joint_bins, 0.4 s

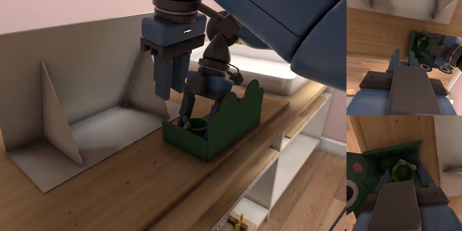R joints -5 -5 97 22 -81 -64, 436 -98 37, 15 39 -91, 93 -37 0, 68. L joints -30 7 110 1 -105 8, 451 1 170, 17 -12 -98, -38 -92 4, 26. Torso joints 746. Base. Camera 277 388 333, 36 -81 -46, -92 -38 -4

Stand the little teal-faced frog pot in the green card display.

142 121 167 127 98 137 185 128 128 128 128 128 128 70 128 128 128 128
